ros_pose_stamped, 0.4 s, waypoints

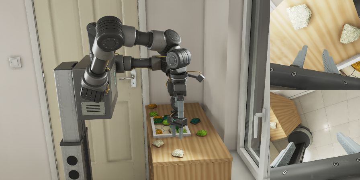R 449 -447 433, 0 0 -100, 0 -100 0, 110. L 479 43 78, 0 1 -100, -71 70 1, 40. Base. Camera 344 -1633 895, -6 95 -30, 100 4 -5
right_pose: {position: {x: 0.4491, y: -0.4468, z: 0.4329}, orientation: {x: 1.000, y: 0.000, z: 0.000, w: 0.000}}
right_gripper: {position: 0.1100}
left_pose: {position: {x: 0.4790, y: 0.0429, z: 0.0785}, orientation: {x: -0.388, y: 0.922, z: 0.003, w: 0.000}}
left_gripper: {position: 0.0399}
base: {forward: 0.0000, left: 0.0000, turn_left: 0.000}

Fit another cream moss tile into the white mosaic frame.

right_pose: {position: {x: 0.4490, y: -0.4466, z: 0.4330}, orientation: {x: 1.000, y: 0.000, z: 0.000, w: 0.000}}
left_pose: {position: {x: 0.4778, y: -0.0510, z: 0.0737}, orientation: {x: -0.311, y: 0.951, z: -0.002, w: 0.000}}
